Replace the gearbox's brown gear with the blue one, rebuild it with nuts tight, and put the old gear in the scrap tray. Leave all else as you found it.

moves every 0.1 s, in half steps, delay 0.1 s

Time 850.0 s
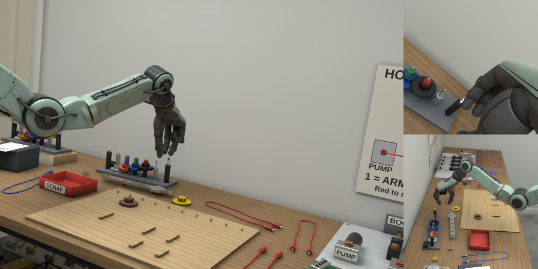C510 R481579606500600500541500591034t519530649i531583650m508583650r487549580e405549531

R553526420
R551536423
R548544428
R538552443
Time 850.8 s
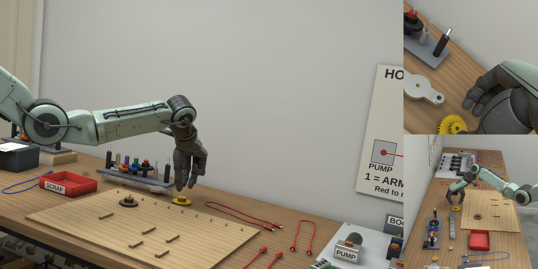C510 R498597581500600500541500591034t519530649i531583650m508583650r487549580e412550516

hold
hold
hold
R498516499
R498532499
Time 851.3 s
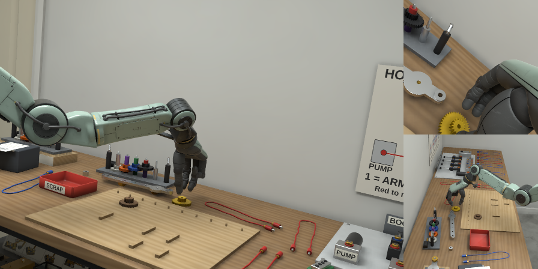C510 R498598580500600500541500591034t519530649i531583650m508583650r487549580e412550516

R498534499
R500524500
R501512498
hold
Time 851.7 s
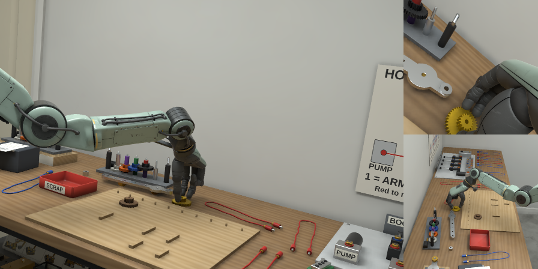C510 R498605580500600500541500591034t519530649i531583650m508583650r487549580e412551516

R498500499
hold
Rt500501500i500498500m500498500
Rt500505500i500494500m500495500
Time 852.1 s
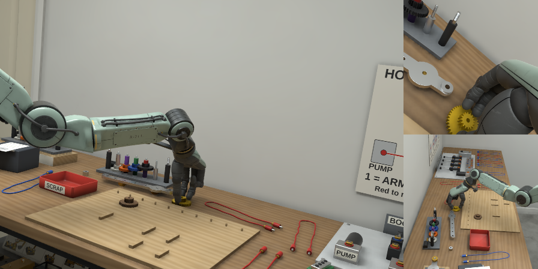C510 R498605580500600500541500591034t519530649i531583650m508582650r487549580e411551516

Rm500495500
Rt500504500i500500499m500495500
R500500500t500504500i500502500m500495500
Rt500504500m500495500
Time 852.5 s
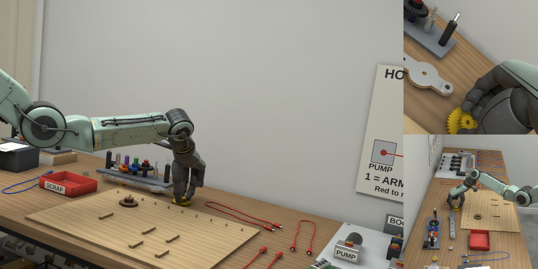C510 R498605580500600500541500591024t519534649i531578650m508577650r487549580e411551516

Rt500504500m500495500
Rt500501500m500494500
Rt500503499i499497499m500498499
Rt500508498i499495499m500497498r500500497
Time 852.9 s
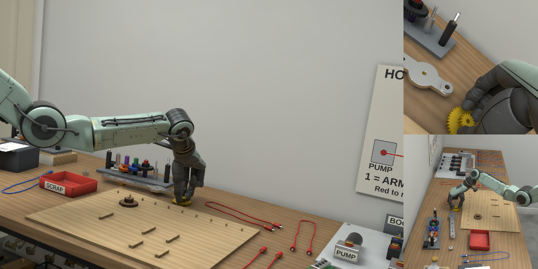C510 R498605580500600500541500591020t520537649i531580650m508572651r487549580e411551516

Rt501513496i499493498m500496497r500500496
Rm500495497
R500496500i500496499m500492497r500500497
R499480502r500500497
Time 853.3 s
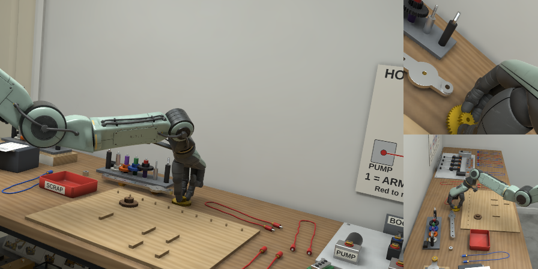C510 R498605580500600500541500591015t520540648i530575649m508573650r487549576e411551516

R496458507r500500497
R489436524m499493497r500501497
R481422540t499510497r500501497
R470424554
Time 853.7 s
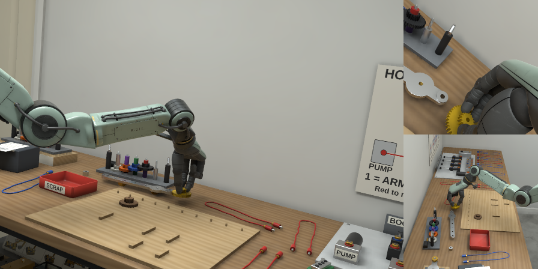C510 R497597582500600500541500591014t521540648i531575649m508572650r487549572e411551517

R464434565r500501497
R462444573
R460450576
R456460581r500501499
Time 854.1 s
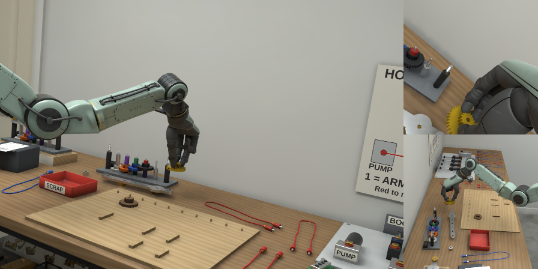C510 R490581596500600500541500591014t520540648i531574649m508572650r487550569e410548525

R455470582
R456484585
R456500585
R462522570
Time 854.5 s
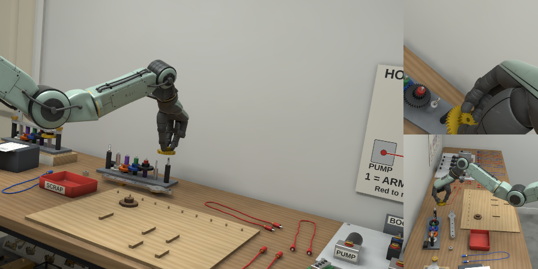C510 R480575615500600500541500591014t520540648i531574649m508572650r487551568e407543535

R472540551
R486540526
R494530511
R500518500
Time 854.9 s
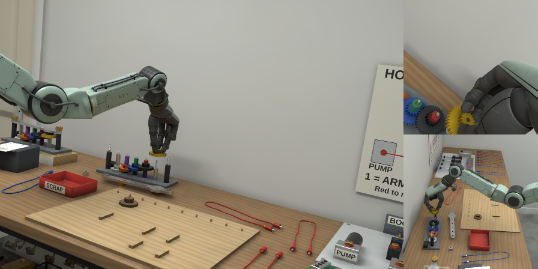C510 R473581627500600499541501591014t520540648i531574649m508572650r487551568e403542541

hold
hold
hold
R498500499
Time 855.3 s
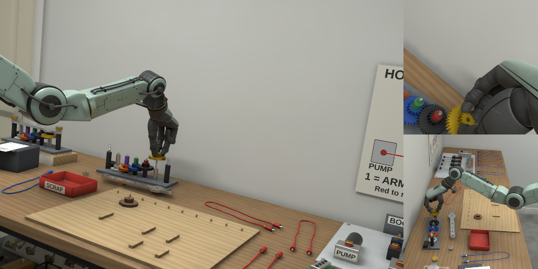C510 R473584627500600500541500591014t520540648i531574649m508572650r487551568e402543541

R499502497
R499506497
R501508498
R500512500
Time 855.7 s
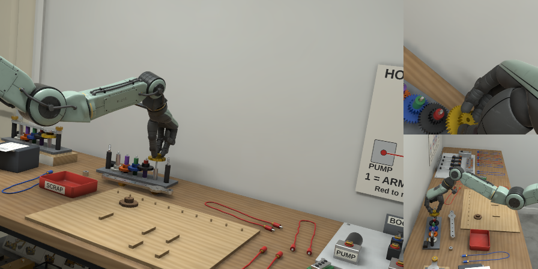C510 R473585626500600500541500591014t520540648i531574649m508572650r487551568e402543541

R500512500
hold
hold
hold
R500512500t498509498
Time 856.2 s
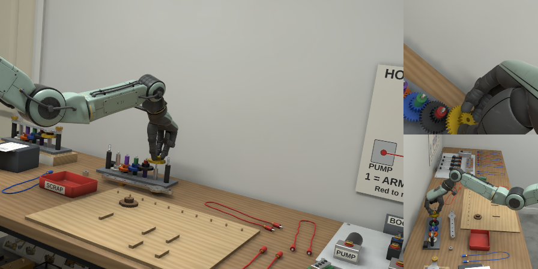C510 R473587626500600500541500591014t520540648i531574649m508572650r487551568e402544540

R500524500
R498526499
R500518500t500511497m500492497
R500510500
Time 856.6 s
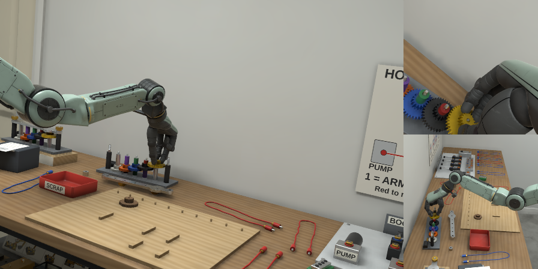C510 R473591626500600500541500591014t519539648i530574649m508572650r487551568e402545540

hold
hold
Rt500505499i500499500m500496499
Rt499500500i499500500m500499500
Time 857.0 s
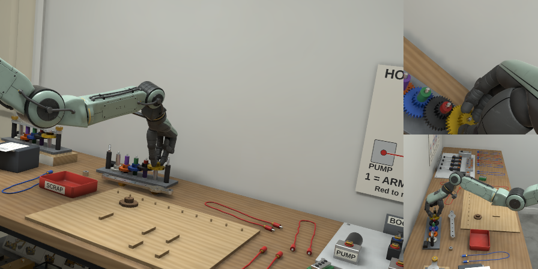C510 R473592626500600500541500591014t519540648i531574649m508572650r487551568e402545540

Rt500499500i500501500m500501500
hold
Rt500499500i500501500m500501500
Ri500502500
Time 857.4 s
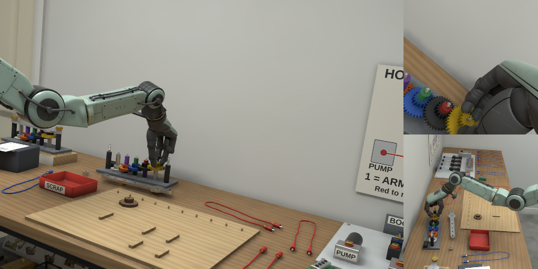C510 R473592626500600500541500591018t519538649i530575649m508574651r487551568e402545540

Rt500495500i500505500m500505499r500500501
Rt500492500i500509501m500511499r500498505
Rm500509500r500499506
Rm500505500r500499507
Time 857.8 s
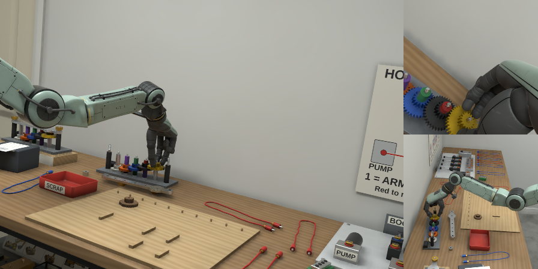C510 R473592626500600500541500591031t519532649i530582650m508582650r487550571e402545540

Ri500501500r500499506
Ri500499500r500499505
R500490500r500499503
R500472500
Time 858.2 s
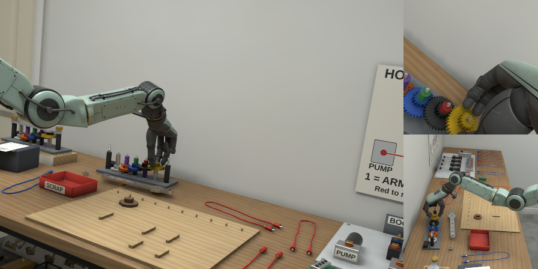C510 R473592626500600500541500591036t519529649i530584650m508584650r487549578e402545540

R498454495
R493440487
R483456465500498500500
R472494439
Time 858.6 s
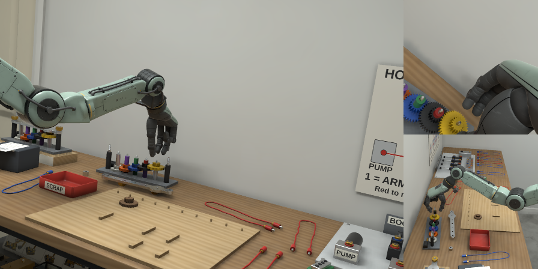C510 R472581624501600501541499591036t519529649i530584650m508584650r487548579e402545540

R465528426499498502500
R465546426499496502500r500500501
R470556438
R477562455
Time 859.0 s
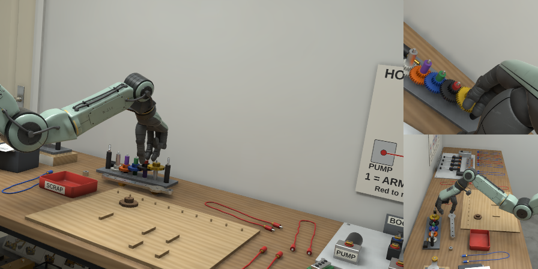C510 R465587609501600501539499592036t519529649i530584650m508584650r487548580e395559530

R488554473496498503500
R495538488
R497522496500498500500
R498510499
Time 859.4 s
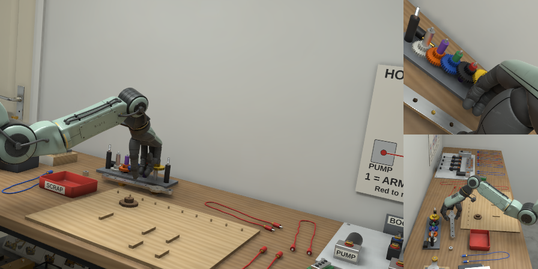C510 R462598604500600500538500593036t519529649i530584650m508584650r487548580e391565524

hold
hold
R500516500
R499534497499502502500
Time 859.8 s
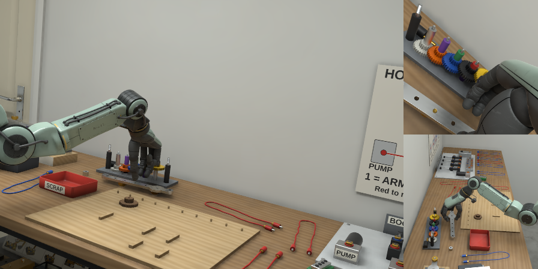C510 R462598604501600500537500593036t519529649i530584650m508584650r487548580e390566523

R499536497
R500526500
R500514500
hold
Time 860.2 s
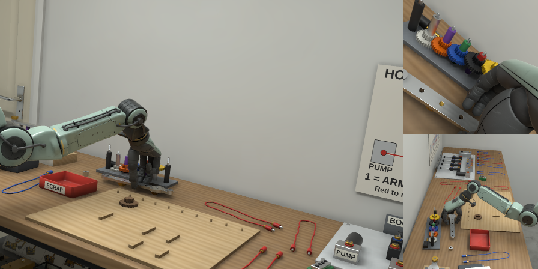C510 R462606603499600499538501592036t519529649i530584650m508584650r487548580e389567523

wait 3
Rt500503500i500497500m500497500
Rt500505500i500495500m500495500
Rm500495500
Rt500504500i500495500m500495500
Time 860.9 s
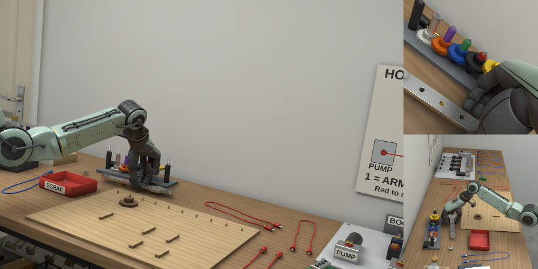C510 R462606603500600500538500592030t519532649i530581650m508581650r487548580e389567523

Rt500504500i500495500m500495500
Rt500504500i500495500m500495500
Rt500499500i500495500m500495500
Rt501505499i500498499m500498499r500500499
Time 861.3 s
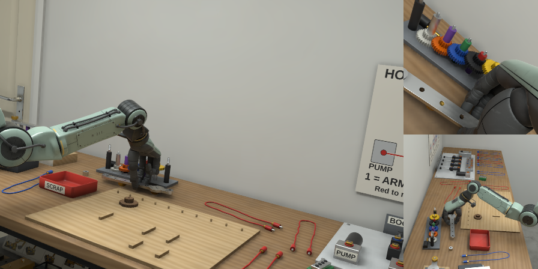C510 R462605603500600500538500592022t519535649i530576650m508576650r487548580e389567523

Rt502515496i499494498m499495497r500500497
Rt503526492i499491497m499491496r500500496
R500494500t503526491i498489496m499489495r500500496
R500482500i498487495m500488495r500500496
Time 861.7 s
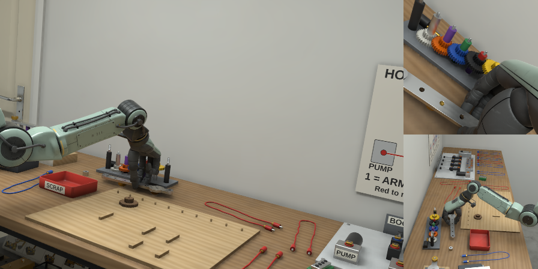C510 R462606603500600500538501592019t519537648i531575650m508575650r487548577e389567523

R500466504t502524492i498487496r500500497
R498452512r500500497
R496442523r500501497
R495442534500502500500
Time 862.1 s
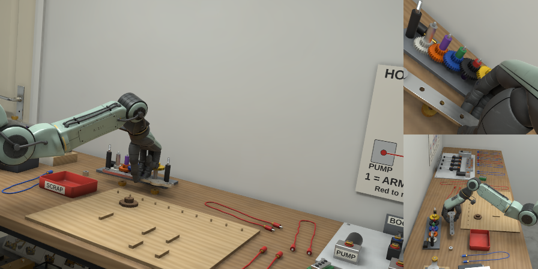C510 R462599604500600500538500592018t519537648i530575650m509575650r487548573e390566524

R494444545r500501497
R493450551
R493456555500502500500r500501498
R491462559
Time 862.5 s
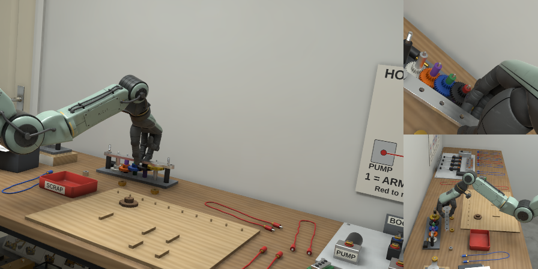C510 R461587614500600500539500592018t519537648i530575650m509575650r487550569e393559531

R491470561r500502499
R492478560
R493490551501502498500
R493500542
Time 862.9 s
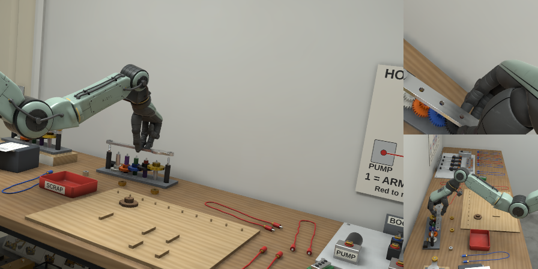C510 R459580627499600499540501592018t519537648i530574650m509575650r487552568e395551540

R496508528
R499510515
R500508504
hold
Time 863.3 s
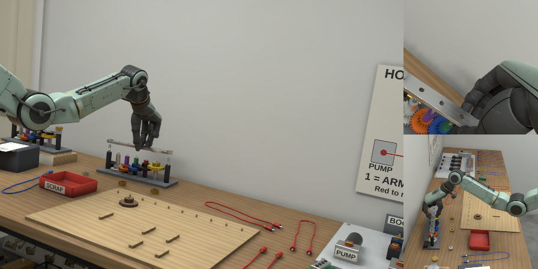C510 R458582634500600499541501591018t519537648i530574650m509575650r487552568e394548544

R499500497
hold
hold
R500500500501502503500
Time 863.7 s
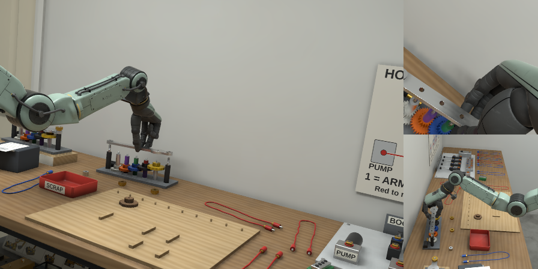C510 R458582634500600500541500591018t519537648i530574650m509575650r487552568e394549544

R501504498
R501506498
R500508500
R500506500
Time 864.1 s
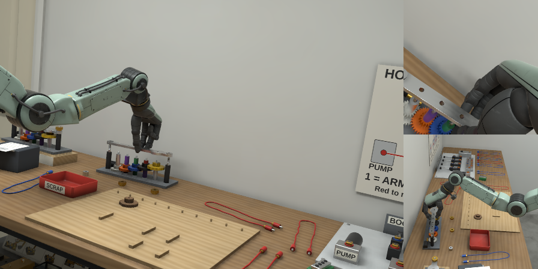C510 R458583634499600500541500591018t519537648i530574650m509575650r487552568e394549543

R498508499
R498512499
R500514500
R500514500
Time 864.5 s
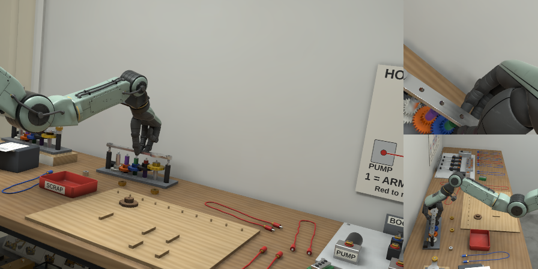C510 R458586634499600500541500591018t519537648i530574650m509575650r487552568e394549543

R500514500
R500510500
R501504503
R502500501
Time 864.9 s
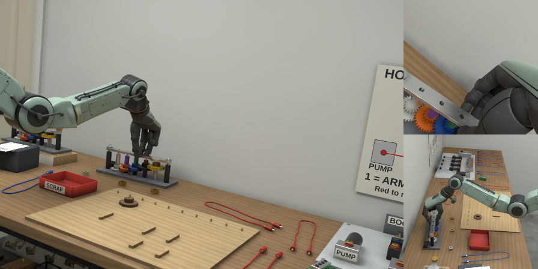C510 R458589634499600500541500591018t519537648i530574650m509575650r487552568e394550543

R501498498
R499500497
R497500496
hold
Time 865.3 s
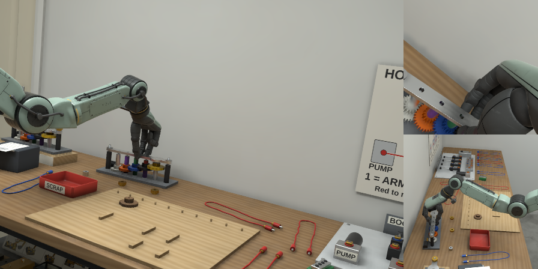C510 R458589634499600500541500591018t519537648i530574650m509575650r487552568e394550543

hold
R497500501
R498500504
R499500502
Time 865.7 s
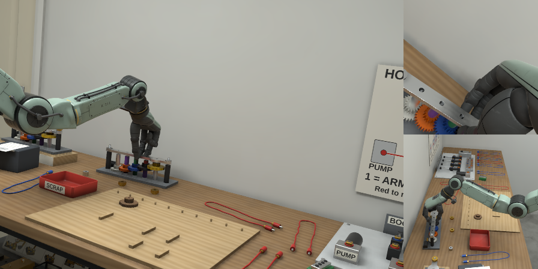C510 R458590634499600500541500591018t519537648i530574650m509575650r487552568e393550543

R501500498
R501502498
R500504500
R500504500
